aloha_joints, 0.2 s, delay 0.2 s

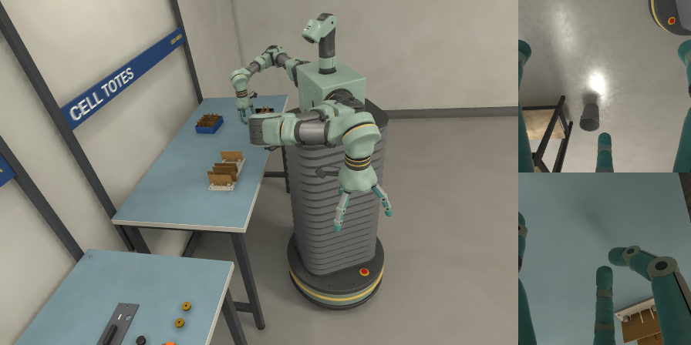R joints 81 89 -89 127 -125 103 94, 305 -431 108, -3 2 -100, -4 100 2, 60, tips 0 -87 145, 12 6 146, -12 7 146. L joints 106 19 68 111 27 124 93, 195 576 302, 0 0 -100, 0 -100 0, 142, tips 0 82 147, 71 -41 147, -71 -41 147. Torso joints 405. Base. Camera 515 1156 934, -11 -80 -59, -96 24 -14
[1.848, 0.329, 1.188, 1.929, 0.467, 2.162, 1.620, 1.00, 0.000, 0.082, 0.147, 0.071, -0.041, 0.147, -0.071, -0.041, 0.147, 1.421, 1.562, -1.546, 2.224, -2.174, 1.790, 1.641, 0.42, 0.000, -0.087, 0.145, 0.012, 0.006, 0.146, -0.012, 0.007, 0.146, 0.405, 0.000, 0.000, 0.000]

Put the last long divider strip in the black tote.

[1.844, 0.331, 1.192, 1.934, 0.473, 2.160, 1.617, 1.00, 0.000, 0.082, 0.147, 0.071, -0.041, 0.147, -0.071, -0.041, 0.147, 1.520, 1.213, -1.634, 2.219, -2.195, 1.809, 1.665, 0.42, 0.000, -0.087, 0.145, 0.012, 0.006, 0.146, -0.012, 0.006, 0.146, 0.407, 0.000, 0.000, 0.000]
